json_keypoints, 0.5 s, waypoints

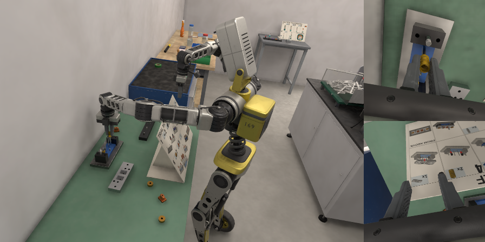R 365 4 302, 0 0 -100, -42 91 0, 44. L 583 340 112, 0 0 -100, -90 -43 0, 15. Base. Camera -248 1038 910, 41 -73 -55, -83 -54 9
{"right": {"points": [365.5, 4.2, 422.5, 378.9, -24.5, 302.4, 351.9, 33.2, 302.5]}, "left": {"points": [583.4, 339.7, 232.0, 567.5, 332.4, 112.0, 599.0, 347.2, 112.0]}, "base": [0.0, 0.0, 0.000]}

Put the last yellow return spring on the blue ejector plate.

{"right": {"points": [365.6, 4.2, 422.4, 378.9, -24.5, 302.3, 352.0, 33.3, 302.5]}, "left": {"points": [583.8, 339.6, 225.3, 574.5, 335.5, 105.3, 592.7, 344.1, 105.3]}}
